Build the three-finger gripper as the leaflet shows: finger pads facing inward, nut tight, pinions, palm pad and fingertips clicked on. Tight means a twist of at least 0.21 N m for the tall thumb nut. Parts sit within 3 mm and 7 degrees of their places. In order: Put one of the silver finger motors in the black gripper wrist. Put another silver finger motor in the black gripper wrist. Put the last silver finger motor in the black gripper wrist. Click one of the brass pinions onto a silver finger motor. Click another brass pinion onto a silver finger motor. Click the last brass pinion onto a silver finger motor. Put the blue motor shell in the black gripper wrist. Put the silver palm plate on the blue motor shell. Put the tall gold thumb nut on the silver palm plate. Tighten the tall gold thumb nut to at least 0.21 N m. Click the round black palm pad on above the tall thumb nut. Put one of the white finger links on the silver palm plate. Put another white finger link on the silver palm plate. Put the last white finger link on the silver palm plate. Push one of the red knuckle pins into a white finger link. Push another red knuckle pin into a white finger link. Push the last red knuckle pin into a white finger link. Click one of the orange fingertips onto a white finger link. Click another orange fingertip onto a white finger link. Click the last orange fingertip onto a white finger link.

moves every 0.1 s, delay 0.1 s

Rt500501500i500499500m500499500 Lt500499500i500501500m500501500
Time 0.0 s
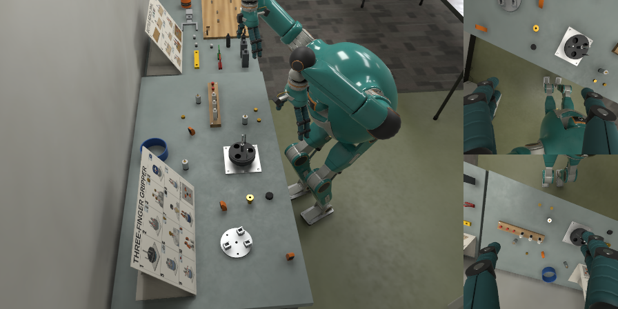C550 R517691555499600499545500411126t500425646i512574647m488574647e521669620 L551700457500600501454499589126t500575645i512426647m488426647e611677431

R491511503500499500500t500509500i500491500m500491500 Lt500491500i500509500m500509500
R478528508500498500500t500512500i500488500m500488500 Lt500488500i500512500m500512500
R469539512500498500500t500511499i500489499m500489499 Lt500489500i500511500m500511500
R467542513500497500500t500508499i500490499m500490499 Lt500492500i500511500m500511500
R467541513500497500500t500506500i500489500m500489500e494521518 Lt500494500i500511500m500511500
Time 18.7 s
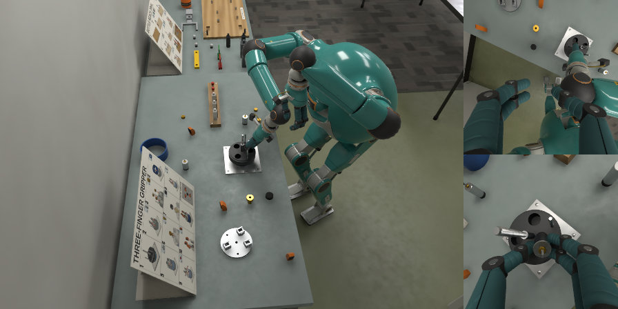C550 R519764487457589516563517576013t500484644i512518647m488511645e524695547 L551700457500600501454499589033t500526645i512475647m488475647e611677431

R500509500
Rt500517493i500483494
Rt500518492m500491496
Rt500519492
hold
R500504499
R500499499
R500494500
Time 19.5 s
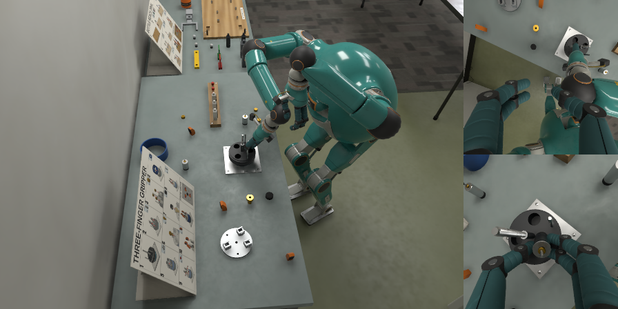C550 R519764487457589516563518575013t500484644i512518646m488511644e524695547 L551700457500600501454499589033t500526645i512475647m488475647e611677431

R500490500
R500487500
R500488500t500517492
R500493500
hold
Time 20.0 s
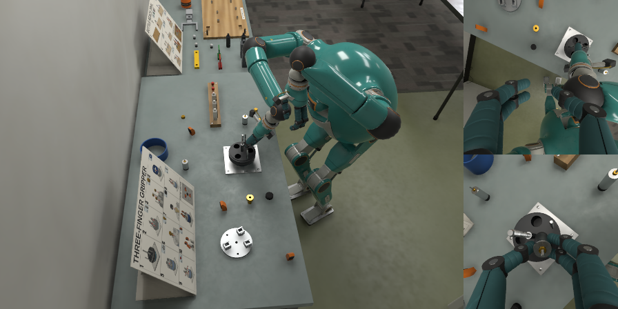C550 R519759487457589516563517576013t500484644i512518647m488511644e524693548 L551700457500600501454499589033t500526645i512475647m488475647e611677431

Rt500516493i500483493m500491496
hold
R503498500
R513494499500502497500e505494498
R523490501499503494500
R524491511497504491500
R519495524496506488500
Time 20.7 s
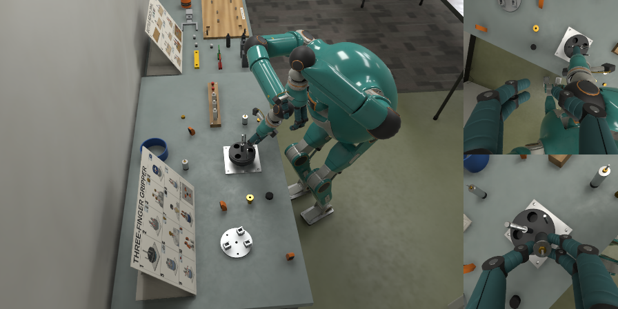C550 R524756487461591517565514574013t500484644i512518647m488511644e526691547 L551700457500600501454499589033t500526645i512475647m488475647e611677431

R507503535496506486500
R499509542495506485500e467505547
R495514542495505486500e469507551
R493517538496504487500
R493523529497504490500
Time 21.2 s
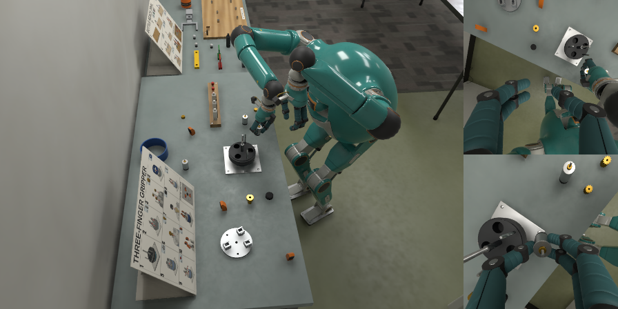C550 R529759505486598510575504567013t500484644i512518647m488511644e511692568 L551700457500600501454499589033t500526645i512475647m488475647e611677431

R492528520498503493500
R492530510499501496500
R492528504
R495517501
R498506500
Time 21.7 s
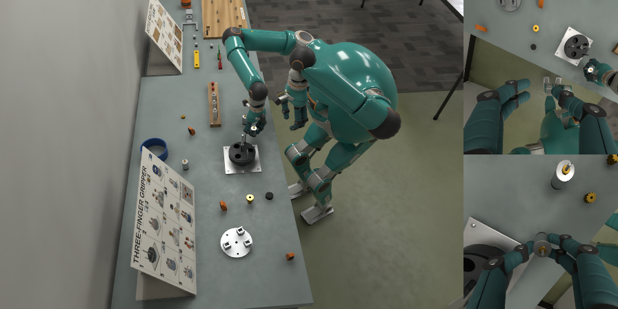C550 R525774515497600507577498564013t500484644i512518647m488511644e504702580 L551700457500600501454499589033t500526645i512475647m488475647e611677431

hold
hold
R500503500
R500506500e500501499
R501507501499500499500e500501500
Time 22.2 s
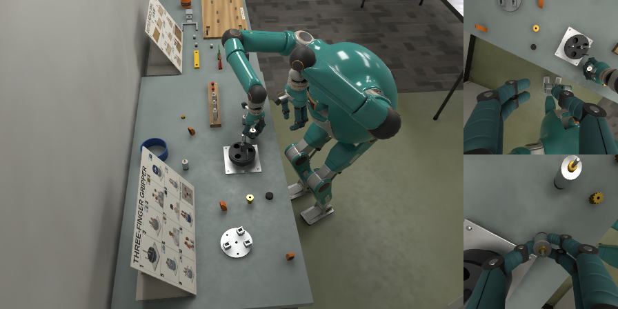C550 R524776515497600507577498564013t500484644i512518647m488511644e503704580 L551700457500600501454499589033t500526645i512475647m488475647e611677431

R501506500
R500504500
hold
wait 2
R500500501
R500501500
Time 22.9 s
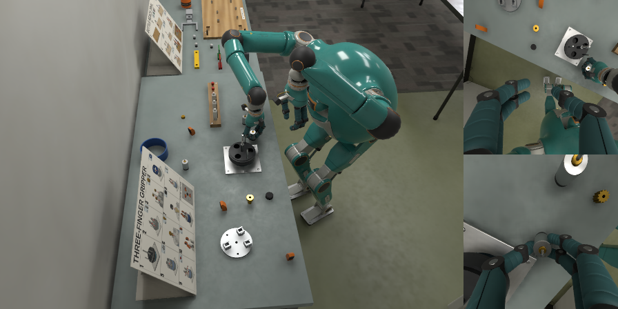C550 R524779515498600506577498564013t500484644i512518647m488511644e503704580 L551700457500600501454499589033t500526645i512475647m488475647e611677431

R500501500
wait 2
Rt500508497i500491497m500495498
Rt500501500i500499500m500499500
R500501500t500499500i500501500m500501500
Rt500498500i500503500m500503500
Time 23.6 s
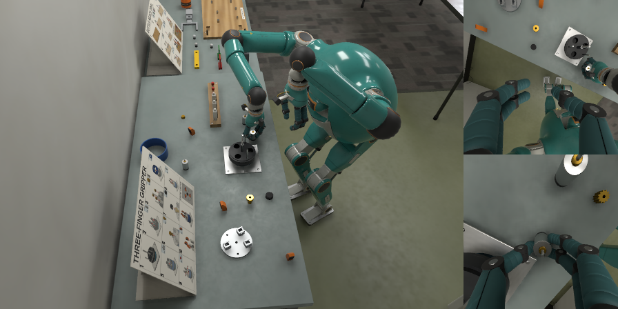C550 R524779515498600506577498564014t500484645i512519647m488512645e503704580 L551700457500600501454499589033t500526645i512475647m488475647e611677431

Rt500497500i500503500m500504500
Rt500494500i500505500m500509501
Rt500494500m500509501
Ri500502499m500507501
Rt500497501m500504501
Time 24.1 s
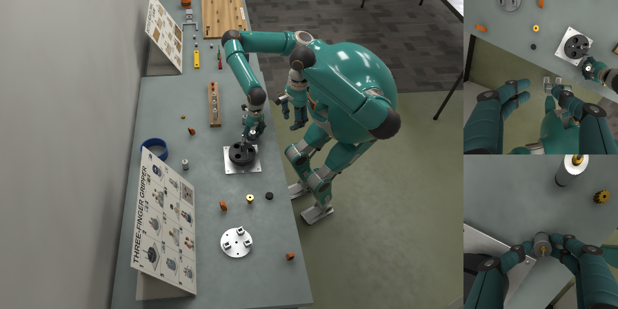C550 R524779515498600506577498564028t500477645i512524647m488520645e503705580 L551700457500600501454499589033t500526645i512475647m488475647e611677431

hold
R500498501499500500500
R499494502498500499500m500501500
R499491502496501499500
R499491502496501499500
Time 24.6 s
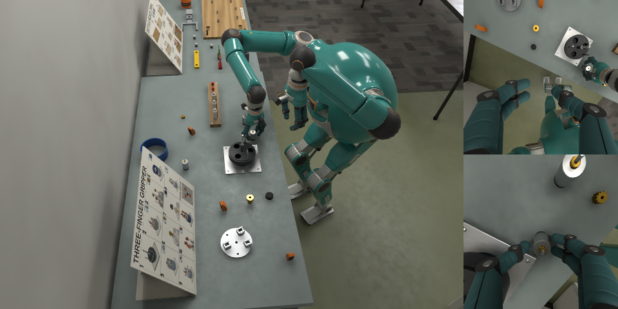C550 R524777515499600504577499564033t500474646i512525646m488524646e503704582 L551700457500600501454499589033t500526645i512475647m488475647e611677431

R499493502497500499500
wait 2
R500500500
hold
Rt500509499i500493500m500492500
Rt500511499i500489500m500489500
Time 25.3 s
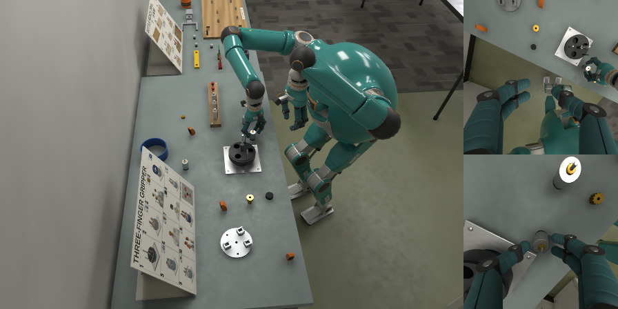C550 R524775516500600500577500563033t500474646i512525646m488524646e502703585 L551700457500600501454499589033t500526645i512475647m488475647e611677431

Rt500503499i500499500m500499500
Rt500509497i500494498m500494498
Rt500517493i500489495m500489495
Rt500523489i500482493m500482493
R500498500t500520490
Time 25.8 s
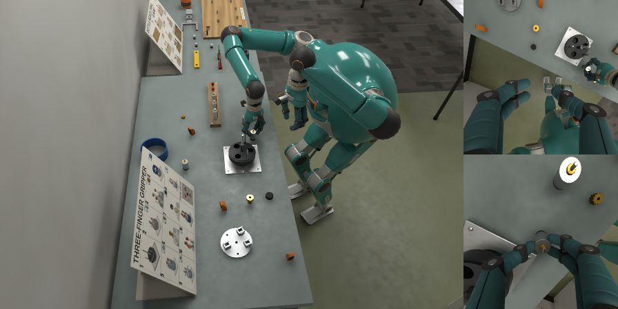C550 R524775516500600500577500563016t500484644i512518646m488517646e502703585 L551700457500600501454499589033t500526645i512475647m488475647e611677431

R500493500i500482493
R500487500
R500483500
R500485500
R500492500
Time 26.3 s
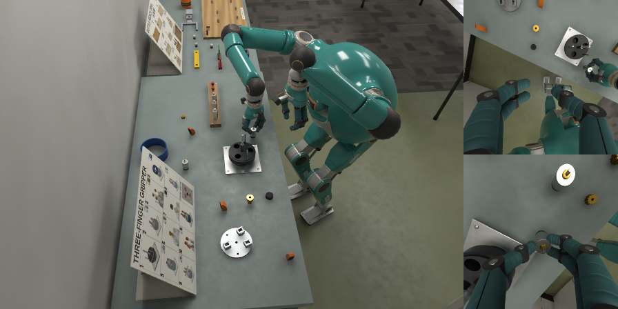C550 R524770516500600500577500563014t500485644i512518645m488516646e503701586 L551700457500600501454499589033t500526645i512475647m488475647e611677431

R500498500
hold
hold
R499478496500499500500e504488498
R498456489e508478494
